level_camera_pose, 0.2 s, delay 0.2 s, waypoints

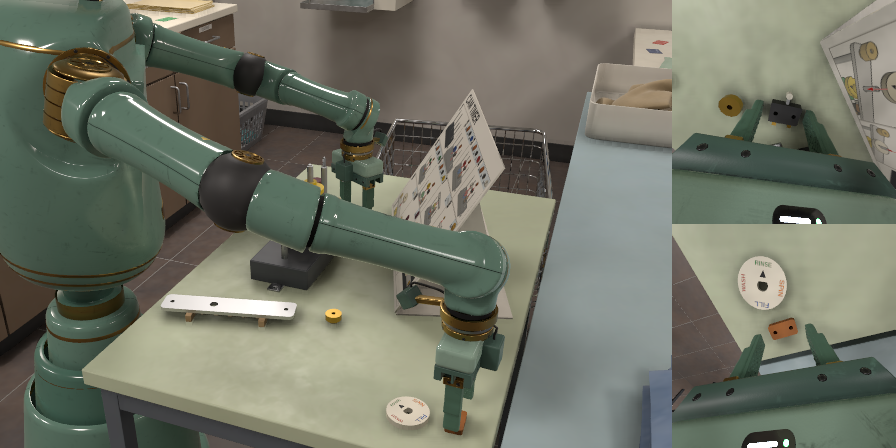R 164 629 746, 0 100 0, 41 0 91, 58. L 46 646 1383, 0 100 0, 63 0 -78, 56. Base. Camera 662, 0 44 90, 100 0 0
R541657437500600500541500591058 L511662596500600500563500422056 B500500500

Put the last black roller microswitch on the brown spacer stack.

R541657437500600500539500592058 L511662596500600500563499423029
